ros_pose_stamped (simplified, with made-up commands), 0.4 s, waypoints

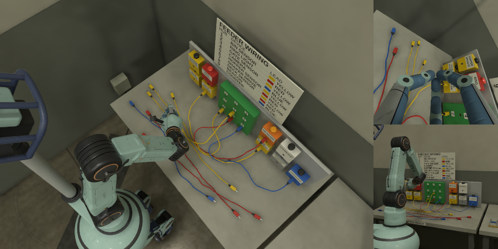R 443 75 236, 57 68 -46, 82 -48 31, 4, tips 0 -10 147, 9 5 147, -8 5 146. Base. Camera 96 -373 1343, 28 28 -92, 63 -78 -5
pose: {position: {x: 0.4430, y: 0.0748, z: 0.2355}, orientation: {x: -0.701, y: -0.490, z: -0.501, w: 0.131}}
gripper: {position: 0.0039}
thumb: {thumb_x: 0.0000, thumb_y: -0.0102, thumb_z: 0.1469}
index: {index_x: 0.0087, index_y: 0.0050, index_z: 0.1466}
middle: {middle_x: -0.0082, middle_y: 0.0051, middle_z: 0.1465}
base: {forward: 0.0000, left: 0.0000, turn_left: 0.000}

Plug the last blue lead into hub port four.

pose: {position: {x: 0.4406, y: 0.2195, z: 0.2028}, orientation: {x: -0.572, y: -0.646, z: -0.469, w: 0.192}}
gripper: {position: 0.0036}
thumb: {thumb_x: 0.0000, thumb_y: -0.0097, thumb_z: 0.1461}
index: {index_x: 0.0086, index_y: 0.0051, index_z: 0.1465}
middle: {middle_x: -0.0085, middle_y: 0.0053, middle_z: 0.1467}
